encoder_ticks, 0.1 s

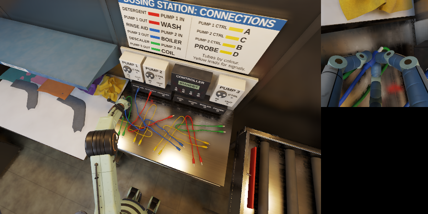R joints -29 44 88 46 -7 14, 635 357 927, 65 32 -69, 69 -63 35, 9, tips 0 -13 147, 8 5 144, -11 10 146. Torso joints 280. Base. Camera 199 -141 1909, 44 20 -88, 38 -93 -2
1715,2546,3051,2567,1972,2212,9,0,-13,147,8,5,144,-11,10,146,280,0,0,2048

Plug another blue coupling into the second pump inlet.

1712,2546,3059,2483,1956,2299,0,0,-9,144,8,5,144,-9,5,144,280,0,0,2048
